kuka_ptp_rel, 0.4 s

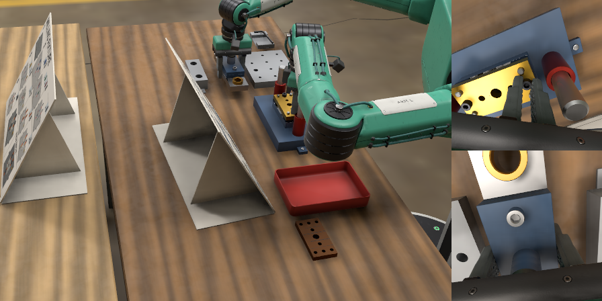R joints 91 26 -94 76 -89 86 -64, 701 -142 29, 0 0 -100, 92 39 0, 56. L joints 93 35 -88 117 93 -92 73, 488 100 87, 0 0 -100, 16 99 0, 11. Torso joints 523. Camera 508 1461 958, 9 -79 -61, -99 -16 5

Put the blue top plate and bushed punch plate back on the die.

R: PTP_REL {A1 0.04, A2 -0.03, A3 0.03, A4 -0.06, A5 0.04, A6 0.07, A7 -0.03}
R: GRIP(45.9)
L: PTP_REL {A1 1.10, A2 -0.12, A3 -1.40, A4 -0.13, A5 0.53, A6 0.99, A7 27.17}
L: GRIP(22.4)
SET_torso({t1 -0.8})
